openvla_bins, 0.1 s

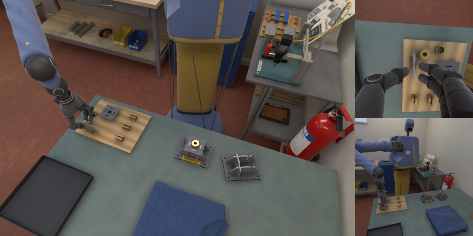R -449 17 1020, 3 53 85, 38 -79 48, 22, tips 0 -23 176, 15 21 178, -15 22 178. Camera 941, 0 -58 -81

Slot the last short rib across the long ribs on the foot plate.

128 130 130 128 128 128 24 128 129 128 128 126 128 128 127 128
